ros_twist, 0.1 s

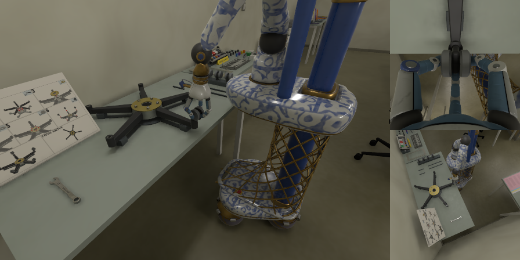R 222 329 883, 7 0 -100, -49 -87 -4, 32, tips 0 -30 144, 26 18 144, -9 6 142. Base. Camera -193 917 1296, 50 -66 -56, -81 -58 -3

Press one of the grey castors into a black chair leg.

twist: {linear: {x: -0.001, y: 0.006, z: -0.009}, angular: {x: 0.00, y: 0.00, z: 0.00}}
gripper: {position: 0.018}
thumb: {thumb_x: 0.000, thumb_y: -0.159, thumb_z: 0.121}
index: {index_x: 0.175, index_y: 0.109, index_z: 0.202}
middle: {middle_x: -0.142, middle_y: 0.090, middle_z: 0.193}
cmd_vel: {linear: {x: 0.000, y: 0.000}, angular: {z: 0.00}}
